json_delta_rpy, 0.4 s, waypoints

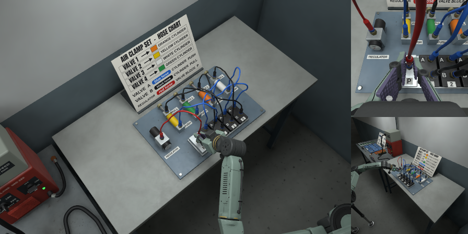R 757 301 965, 67 25 -70, 35 -94 0, 13. Base. Camera 185 543 2236, 48 -12 -87, -32 -95 -5

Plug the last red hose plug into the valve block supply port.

{"arm": {"position": {"x": -0.5, "y": 0.1, "z": -2.5}, "rotation": {"roll": 0.0, "pitch": 0.0, "yaw": 0.1}, "grip": 0.00}}
